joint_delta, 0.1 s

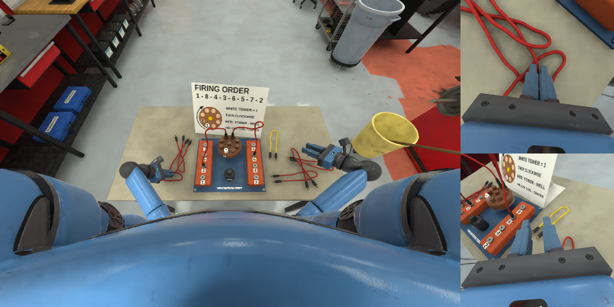R joints 53 -1 114 67 -105 109, 432 -348 221, 66 61 -44, 68 -73 0, 23. L joints 41 -5 100 30 -101 80, 378 329 23, 23 -44 -87, -89 -45 0, 6. Torso joints 806. Base. Head 0 63. Camera 93 0 832, 45 0 -89, 0 -100 0

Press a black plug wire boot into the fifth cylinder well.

L500500527503477514498 B500500500
